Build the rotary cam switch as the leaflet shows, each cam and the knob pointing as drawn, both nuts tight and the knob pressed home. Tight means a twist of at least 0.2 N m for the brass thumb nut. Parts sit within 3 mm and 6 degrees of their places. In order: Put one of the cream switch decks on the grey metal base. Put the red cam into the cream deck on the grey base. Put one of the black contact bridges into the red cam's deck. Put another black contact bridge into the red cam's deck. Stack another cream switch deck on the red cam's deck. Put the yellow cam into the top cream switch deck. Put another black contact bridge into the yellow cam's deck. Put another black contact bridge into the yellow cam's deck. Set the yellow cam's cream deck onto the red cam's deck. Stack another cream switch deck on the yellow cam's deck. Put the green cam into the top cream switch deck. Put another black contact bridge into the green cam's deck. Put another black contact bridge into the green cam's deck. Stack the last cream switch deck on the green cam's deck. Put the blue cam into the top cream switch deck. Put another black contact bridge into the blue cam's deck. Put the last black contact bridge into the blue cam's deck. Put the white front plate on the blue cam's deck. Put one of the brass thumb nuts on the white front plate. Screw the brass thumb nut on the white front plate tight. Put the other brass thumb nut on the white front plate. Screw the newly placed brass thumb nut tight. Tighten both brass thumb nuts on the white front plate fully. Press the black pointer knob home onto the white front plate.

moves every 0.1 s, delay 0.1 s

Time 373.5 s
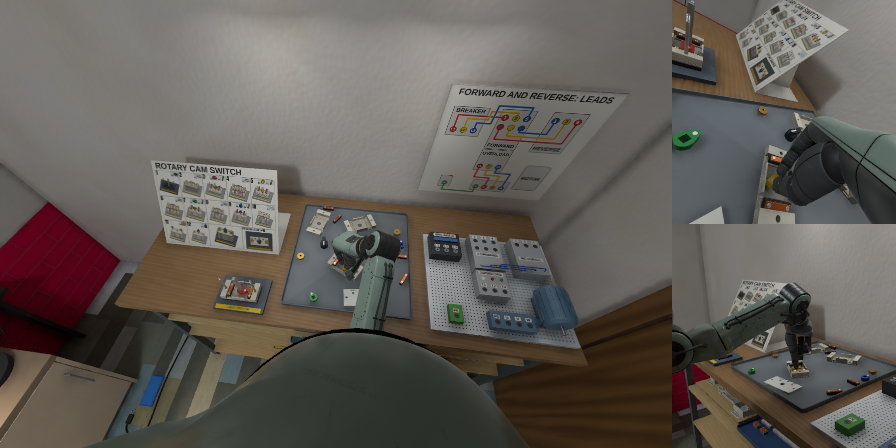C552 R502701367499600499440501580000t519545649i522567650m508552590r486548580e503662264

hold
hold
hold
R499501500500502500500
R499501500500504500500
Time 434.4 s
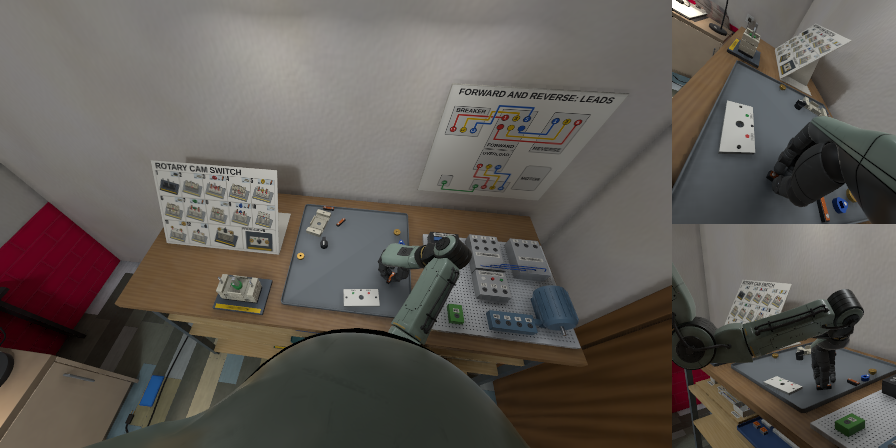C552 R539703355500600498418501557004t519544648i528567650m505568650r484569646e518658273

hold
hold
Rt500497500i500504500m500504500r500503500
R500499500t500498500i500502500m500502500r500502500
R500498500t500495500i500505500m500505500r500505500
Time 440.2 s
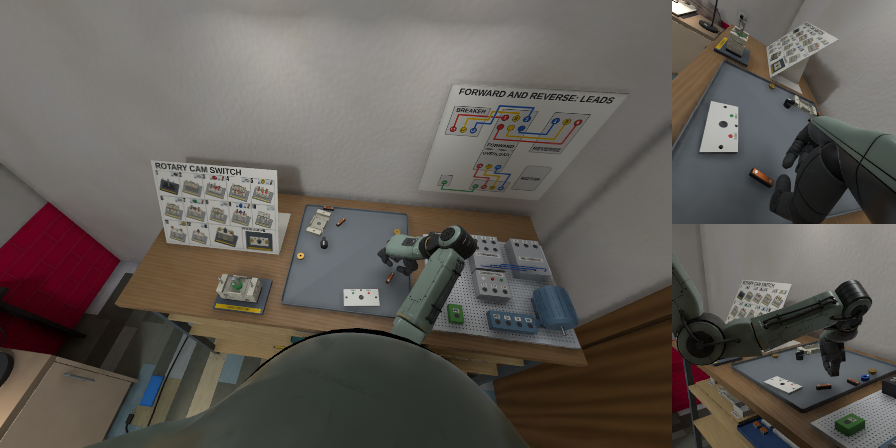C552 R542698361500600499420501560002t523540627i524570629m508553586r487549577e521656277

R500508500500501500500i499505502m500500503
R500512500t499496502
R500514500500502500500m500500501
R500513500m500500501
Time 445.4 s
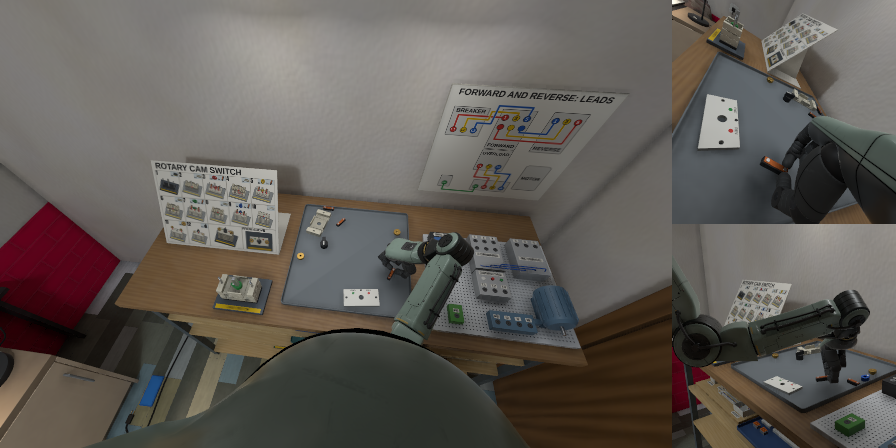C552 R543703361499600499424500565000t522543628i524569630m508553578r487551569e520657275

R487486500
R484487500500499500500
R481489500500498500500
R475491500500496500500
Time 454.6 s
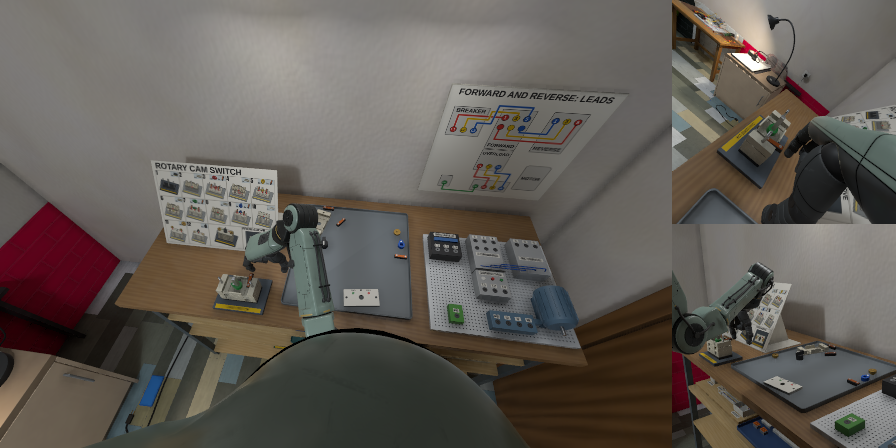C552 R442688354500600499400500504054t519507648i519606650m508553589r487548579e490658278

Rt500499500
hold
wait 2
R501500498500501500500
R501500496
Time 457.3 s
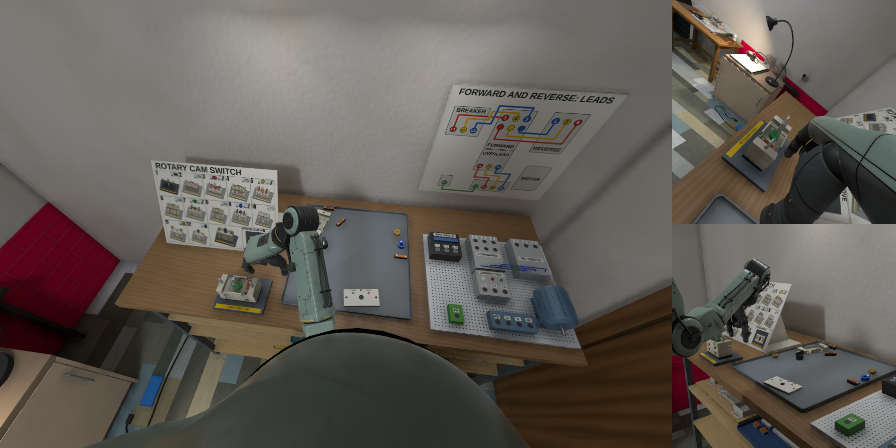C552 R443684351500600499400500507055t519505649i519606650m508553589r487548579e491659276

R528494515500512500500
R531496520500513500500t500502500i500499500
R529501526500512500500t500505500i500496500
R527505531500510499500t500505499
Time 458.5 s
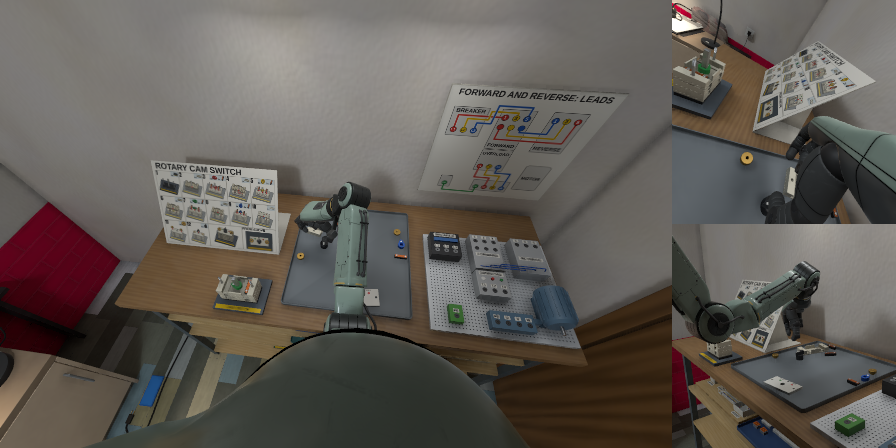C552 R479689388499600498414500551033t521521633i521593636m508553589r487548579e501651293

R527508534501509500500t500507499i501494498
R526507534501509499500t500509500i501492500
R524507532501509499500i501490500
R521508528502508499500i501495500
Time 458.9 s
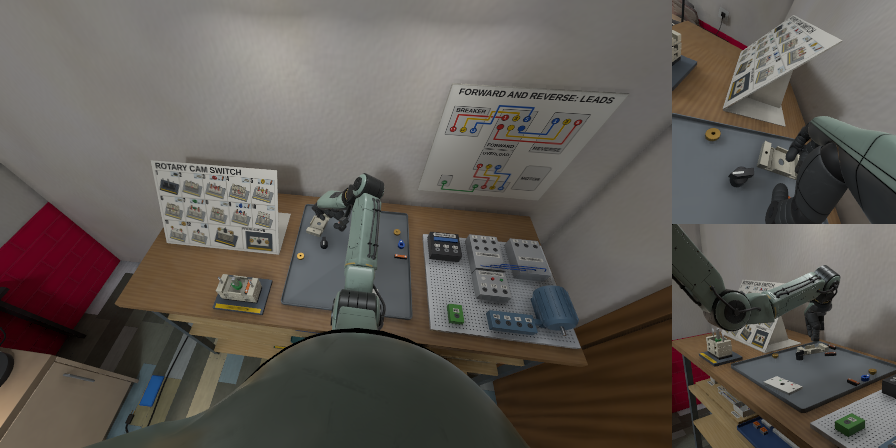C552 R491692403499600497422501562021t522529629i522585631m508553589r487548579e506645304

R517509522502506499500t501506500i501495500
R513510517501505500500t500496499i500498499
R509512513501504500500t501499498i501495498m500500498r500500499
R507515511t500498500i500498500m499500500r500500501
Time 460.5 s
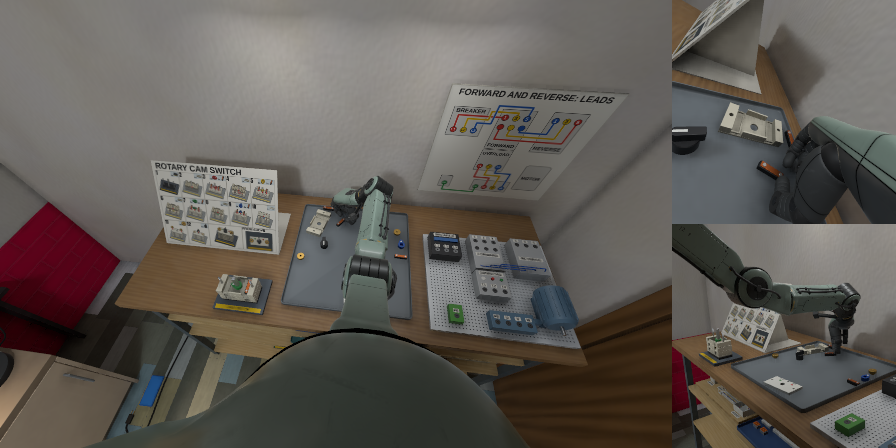C552 R503706419499600499432500573006t522538628i524573630m508552589r487548580e512633317

R500505500500501500500t500502499i500498499m500500499r500500499
R500505500t500501501i500501501m500500502r500500501
R501505500500501500500
R500504499
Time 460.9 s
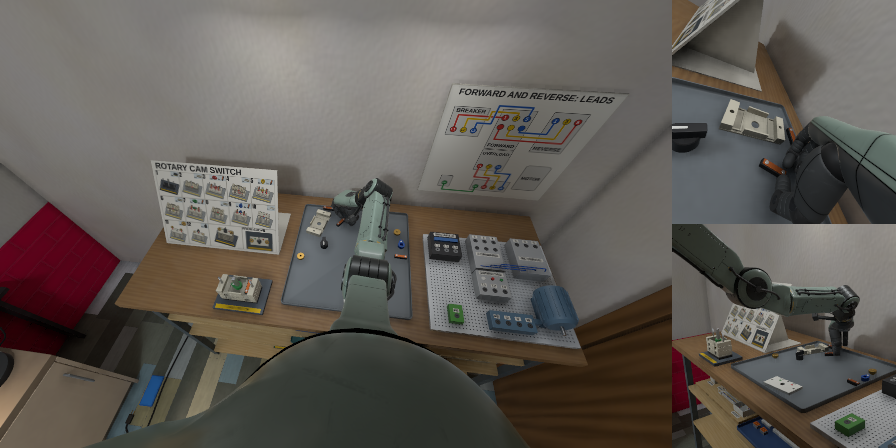C552 R503709419500600499433501574004t523539628i524573631m508552590r486548579e511633316

R500503500i500501500
R500502500
R500501500
hold
R500501500t500502500i500499500
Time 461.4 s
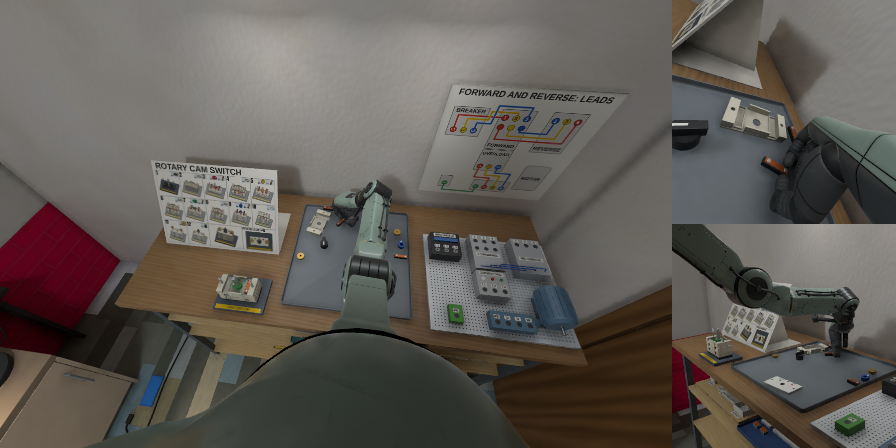C552 R503710419500600499433500574004t523539629i524573630m508552590r486548580e511633317

Rt499505500i500495500
hold
Rt500504500
Rt500500499i500500499m500500499
Rt501502498i501498499m500500497r500500498
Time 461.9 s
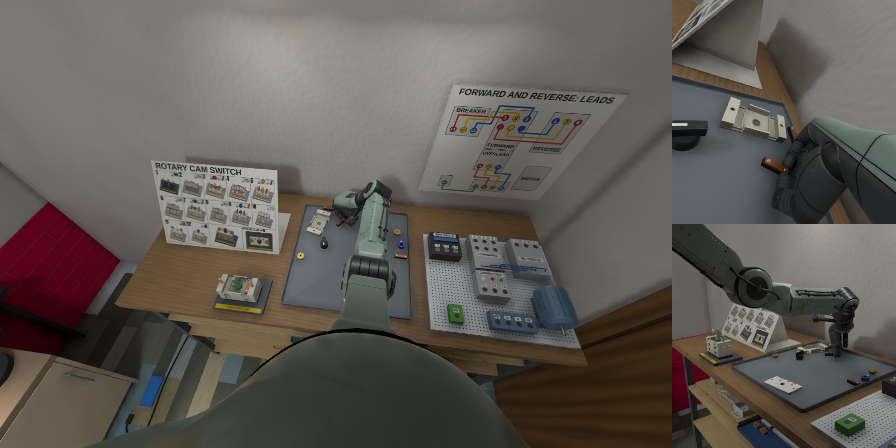C552 R503710419499600499433500574000t522543629i524570631m508552590r486548580e512633317

Rm500499496r500500496
Ri501497499m500500496
Rt500502499i500497499m500500496r500500496
Rm500500496r500500497
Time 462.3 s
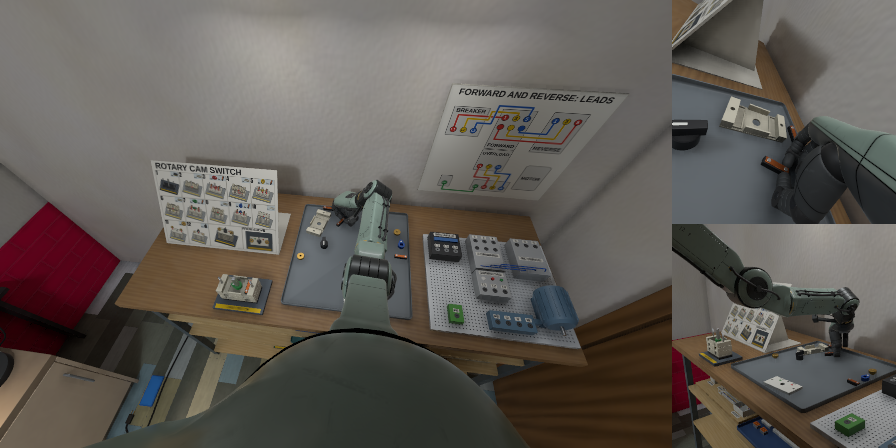C552 R503710419499600499433500574000t522543628i525570630m508552586r486548576e511633317

Ri500497499m500500496r500500497
Rm500500496r500501497
Rm500500497r500501497
Rm500501497
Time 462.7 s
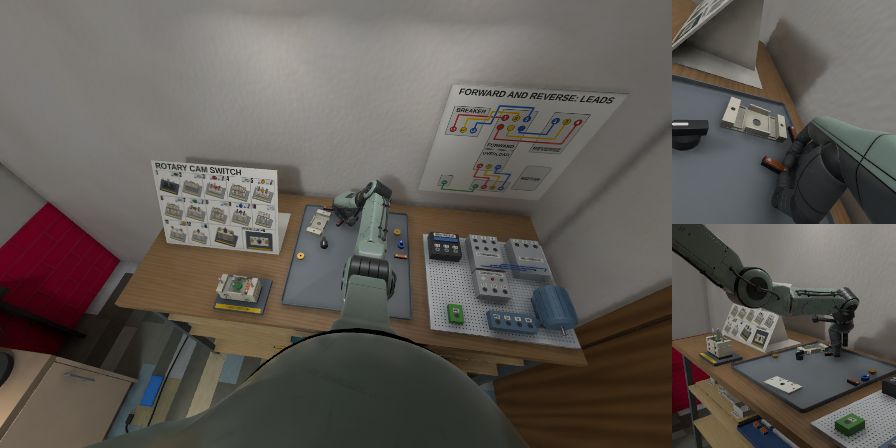C552 R503710419499600499433500574000t522543628i524570630m508552580r486549572e512633317

Rr500501498
hold
R500499500
R500497500
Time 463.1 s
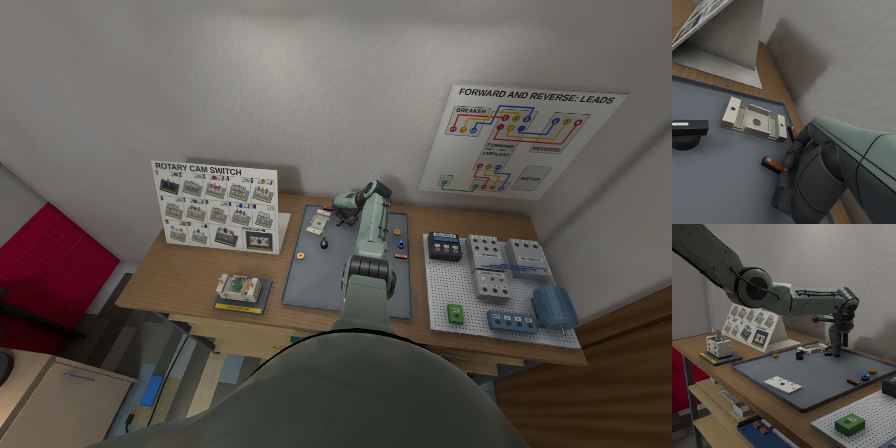C552 R503710419500600499433500574000t522543628i524570630m508553578r486550570e512633317

R500494500
R500491500
R500491500
R500491500
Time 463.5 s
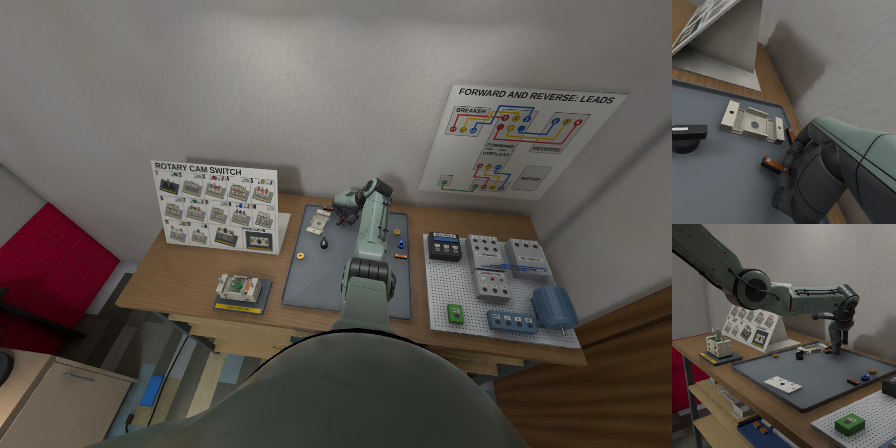C552 R503706419500600499433500574000t522543628i524570630m508553578r486550569e511634316

R500492500
R500493500
R500496500
hold
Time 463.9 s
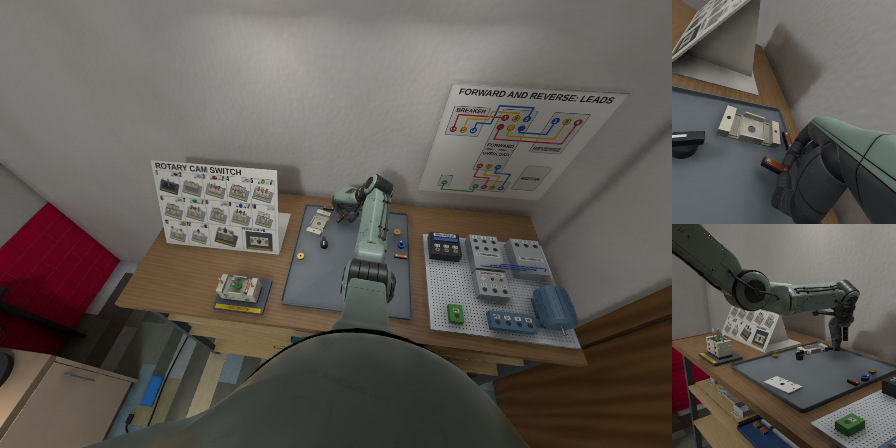C552 R503704419500600499433500574000t522543628i524570630m508553578r486550569e511634315

hold
R498496497
R496492494
R493490491
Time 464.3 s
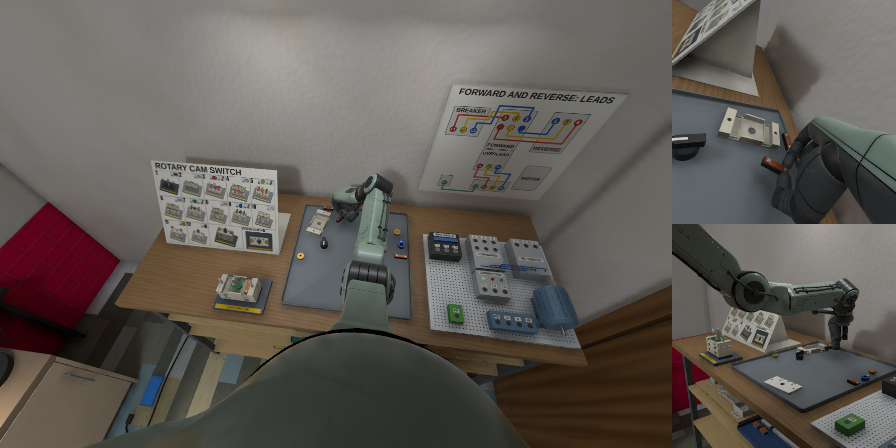C552 R503702418500600499433501574000t522543628i524570630m508553578r486550569e511635314

R491487489
R490488488
R489489487
R486491483499497500500
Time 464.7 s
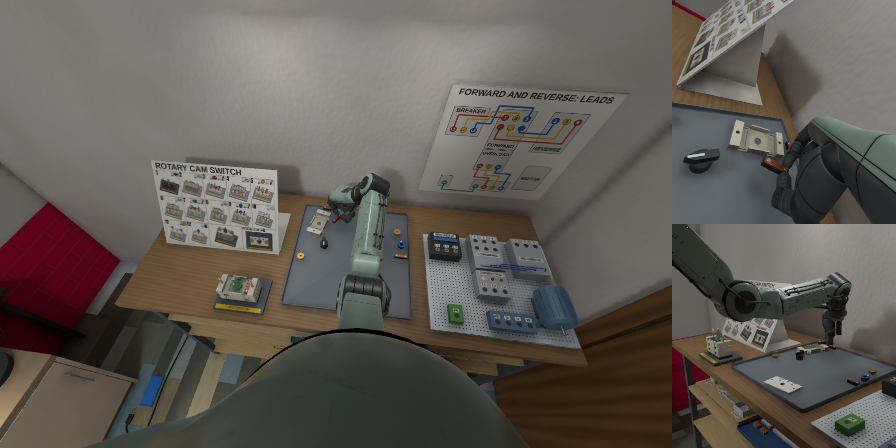C552 R498696412500600499433500574000t522543628i524570630m508553578r486550569e508642307

R483493479499495500500
R479494474499494500500
R475495469499493501500
R473495468500492501500
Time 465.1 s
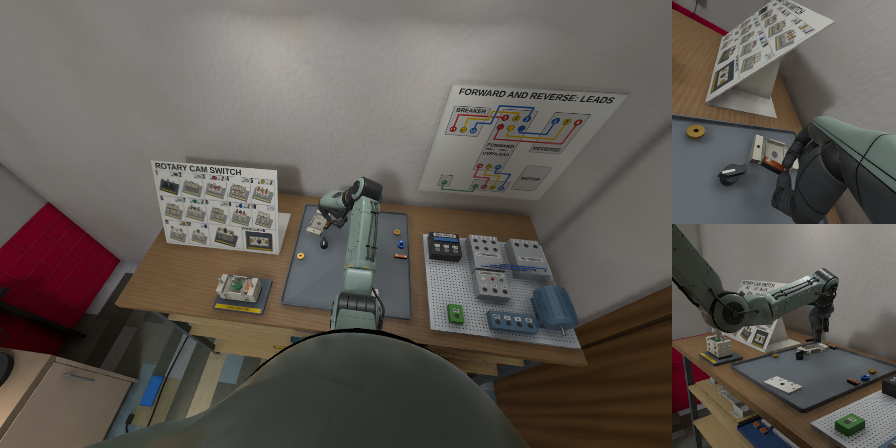C552 R489694401500600499427501568000t522543628i524570630m508553578r486550569e504648299

R473495468500492500500
R473495468499492500500
R474495468499492501500
R474495468499492501500
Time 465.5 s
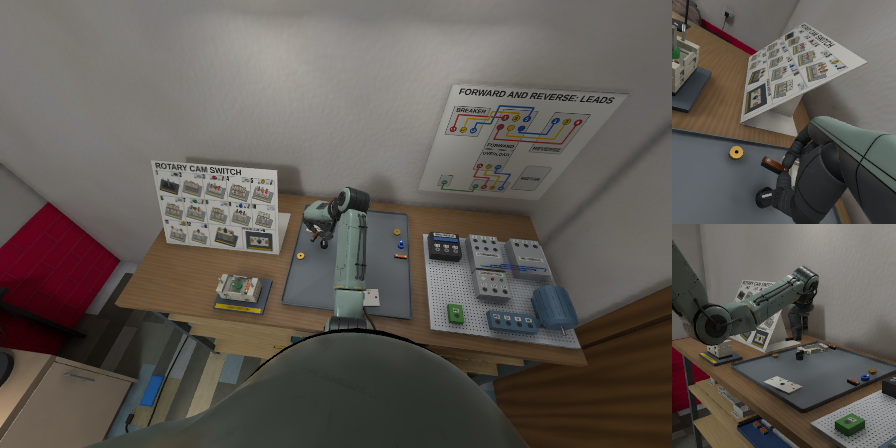C552 R478691388500600500420500560000t522543628i524570630m508553578r486550569e501653291

R473495467499492500500
R472495468499492500500
R471495470499492501500
R469496474499492501500
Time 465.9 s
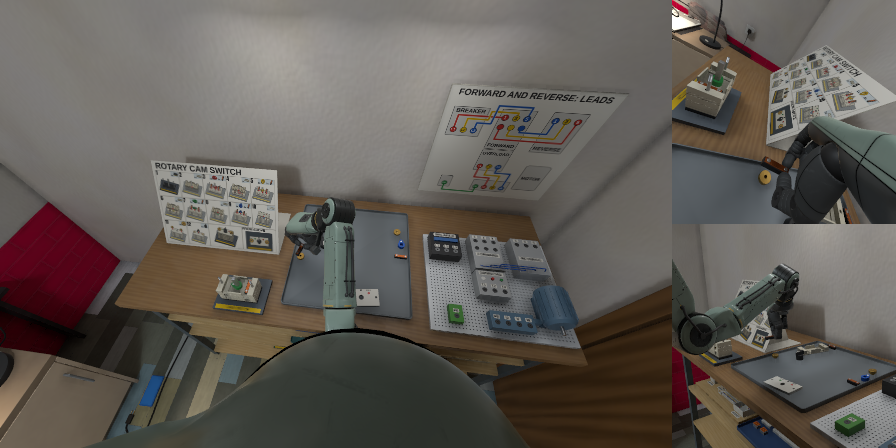C552 R466689374500600500414500550000t522543628i524570630m508553578r486550569e497657281

R467497479500493501500
R463499485500493501500
R460499491500493501500
R458500494501493501500
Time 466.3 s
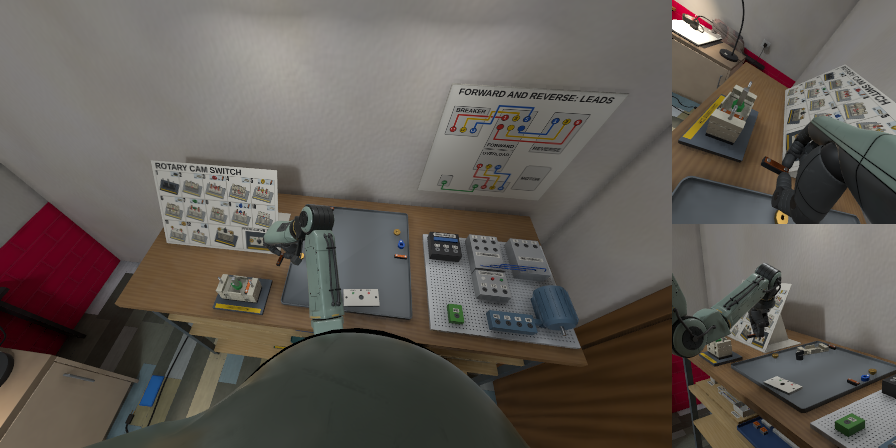C552 R451688366500600500409500541000t522543628i524570630m508553578r486550569e493659276

R458500494501493501500
R459499494501493502500
R461499494501493502500
R465500494501494501500
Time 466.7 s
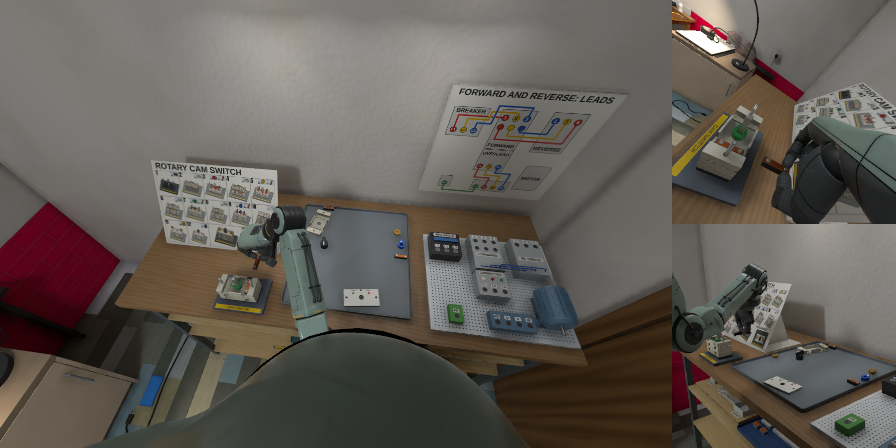C552 R430688363498600501404498529000t522543628i524570630m508553578r486550569e487658279

R471501494502495501500
R477501493
R482502491501499501500
R486503490502500501500
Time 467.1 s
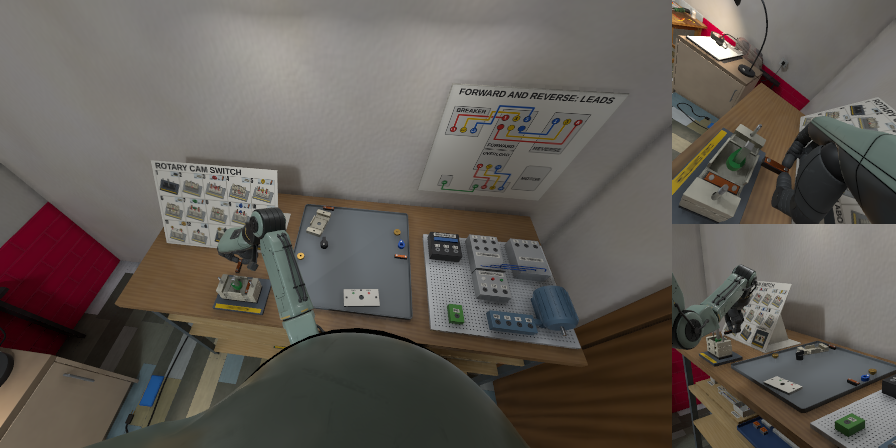C552 R420688360498600503403497525000t522543628i524570630m508553578r486550569e484657279

R487504489502501501500
R489503490502501500500
R492502493
R496502496
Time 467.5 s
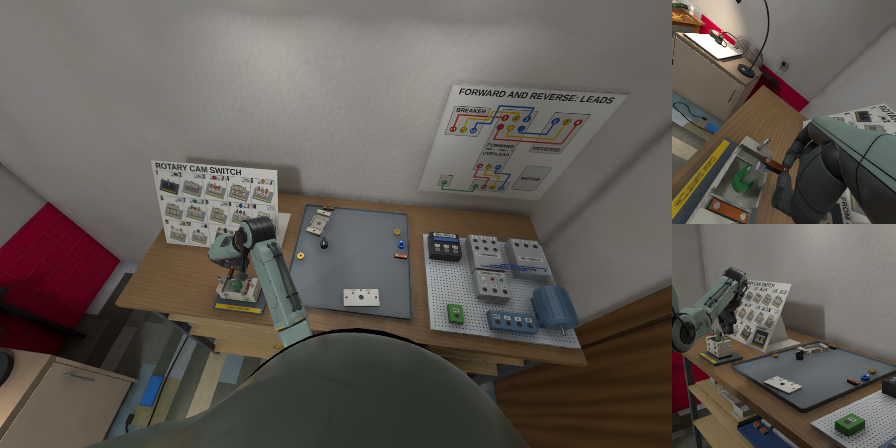C552 R414690356498600506403497525000t522543628i524570630m508553578r486550569e483658275

hold
hold
Rt501502500i501496498r500501500
hold
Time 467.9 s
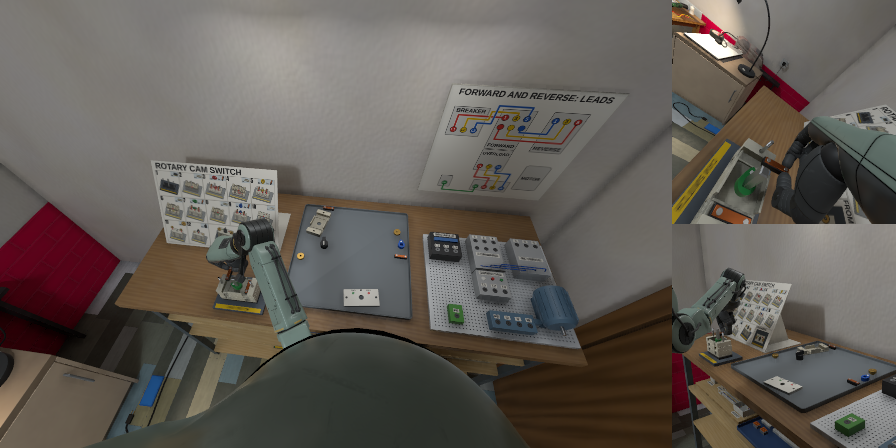C552 R414690355498600506403496525000t522543628i524570630m508553578r486550569e483659274

R500501499501500501500
R500502498502500502500
R500503498502500503500
R500503498502500503500
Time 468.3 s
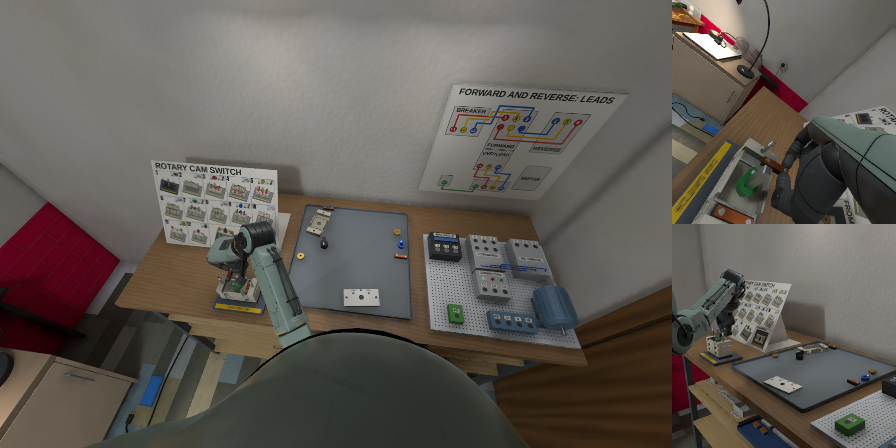C552 R414691355496600508403494525000t523543629i525569630m508553578r486551569e483659273

R500503498502501501500
R499502498
hold
R500501500
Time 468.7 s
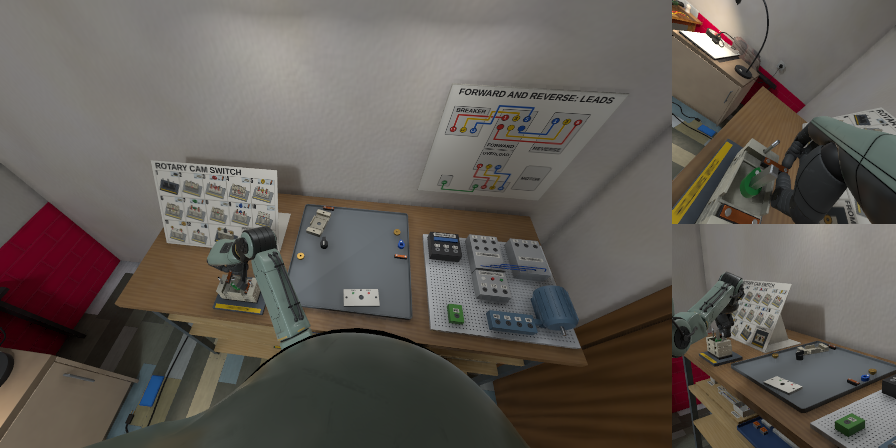C552 R413692354494599510404492526000t523543629i525569630m508553578r486551569e485660270

hold
hold
R500500500500501499500
R499500499500502498500
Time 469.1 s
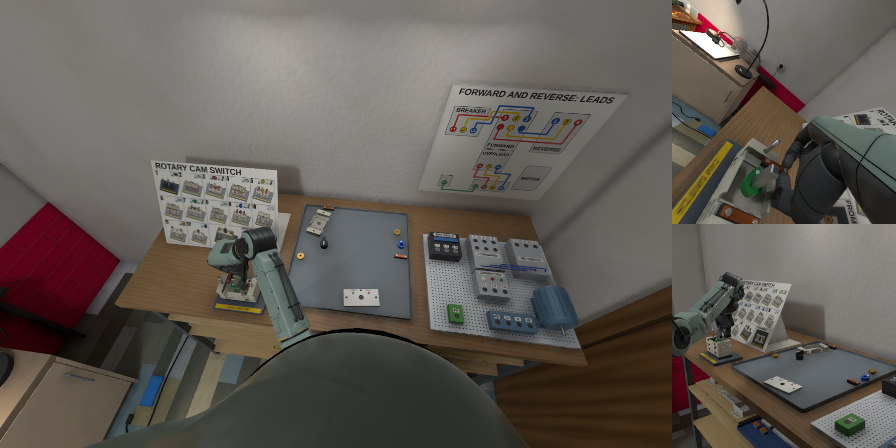C552 R413692354495599510404492526000t523543629i525569630m508553578r486551569e485660270

R499500499500502498500
R500501499500501498500
R500501499500501499500
hold
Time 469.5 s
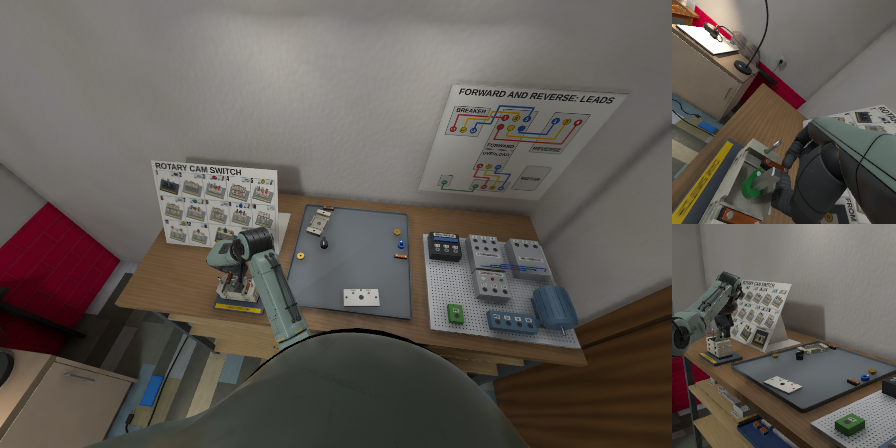C552 R413692354498599510404495528000t523543629i525569630m508553578r486551569e484660270

hold
R499499499501499500500
R499498498502497500500
R499498498502497500500
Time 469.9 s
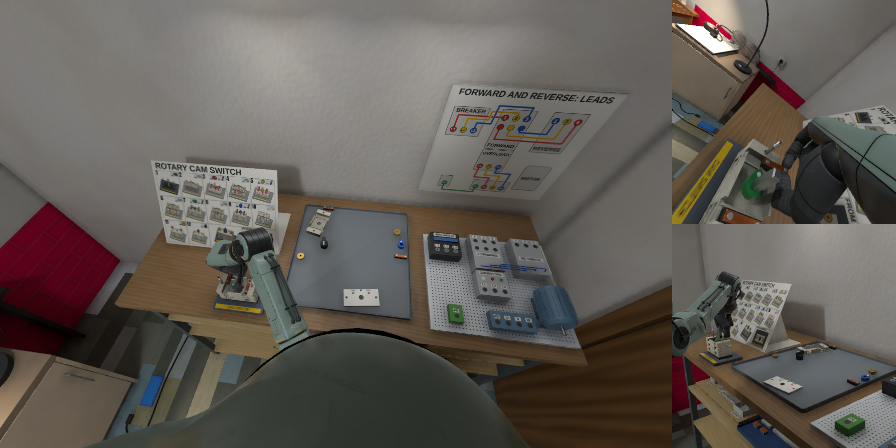C552 R413692354498599511404495527000t522543629i525569630m508553578r486551569e484660270

R499498498502498499500i500498499
Rt501502499m500500501r500499501
R500499499m500500502r500499502
Rm500500503r500499503
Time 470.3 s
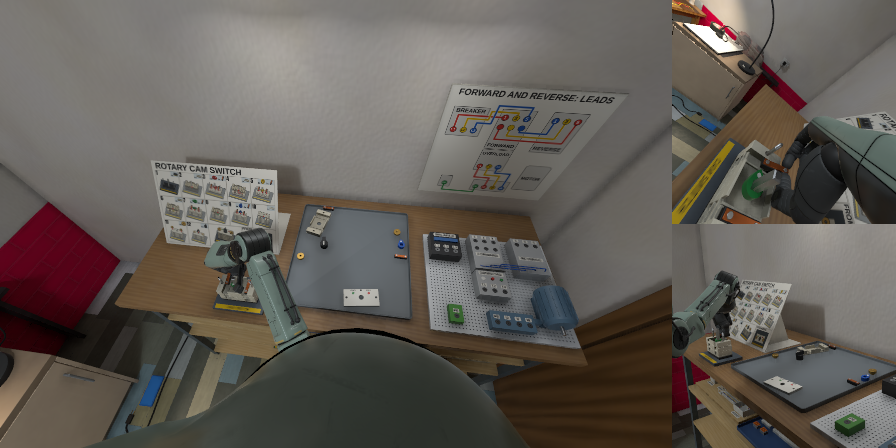C552 R413691353498599513403495525000t522542629i524569630m508553579r486550570e484660269

hold
hold
R500501500501501500500
R500501500502501500500
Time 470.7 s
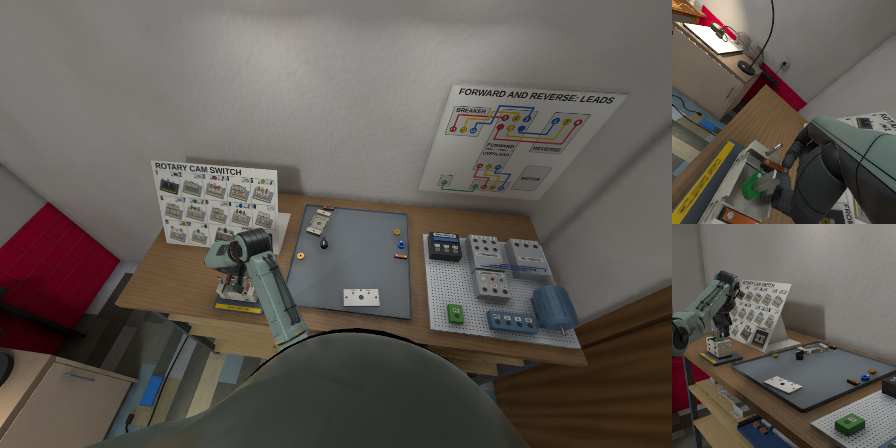C552 R413691353498599514403495525000t523543628i524569630m508553581r486550572e484660269

R500501499503501500500
R500501500503502500500
R500502500502502500500
R499502500502501500500
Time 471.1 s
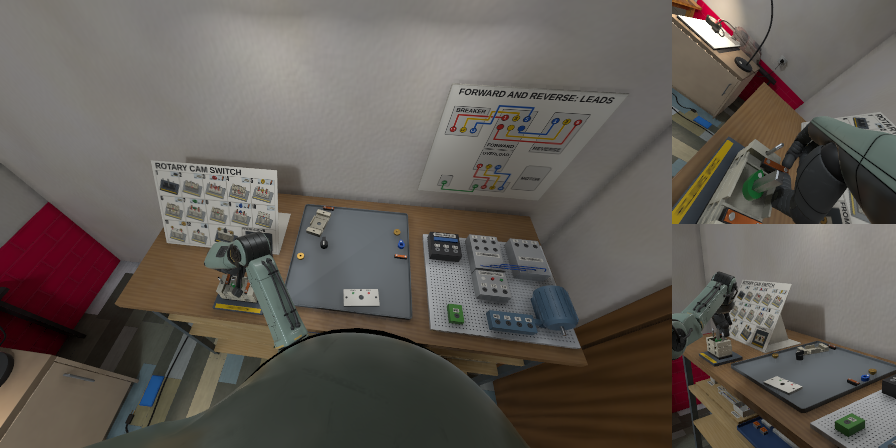C552 R413691353499599517404494527000t522543628i524569630m508553581r486550572e485661267

hold
Rt501503500r500500499
R500501499i500497499m500500499
Rm500500498r500500498
Rr500501498
Rm500500498
hold
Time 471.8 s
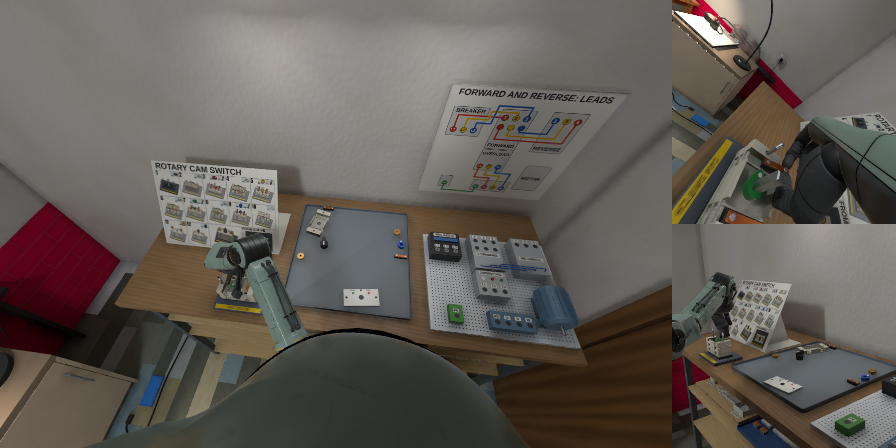C552 R413692353499598519404493527000t522543628i524569630m508553579r486551570e485661266

hold
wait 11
Rt501501500i500498499m500500501r500499501
Ri500499499m500500503r500499502
Rm500500504r500499503
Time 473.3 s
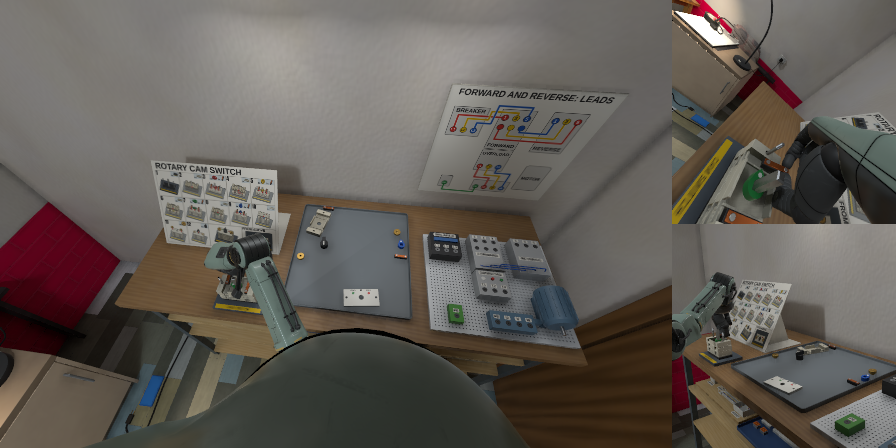C552 R413692353499598519404493527000t522543629i524569630m508553579r486550570e485661266

Rm500500504r500499503
Ri500499500m500500503r500499503
Rt501500500m500500503r500499503
hold
